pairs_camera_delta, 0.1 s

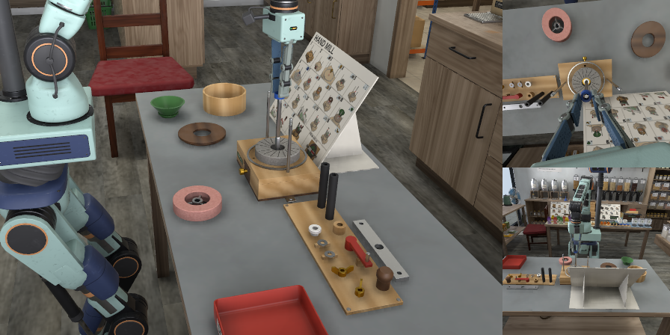R 70 -196 1310, -2 87 49, -44 -45 78, 25. Base. Camera 1521, 2 -87 -49

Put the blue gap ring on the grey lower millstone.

position x=-1 y=+10 z=+5 grip=-25 | base forward=+0 left=+0 turn_left=+0.0
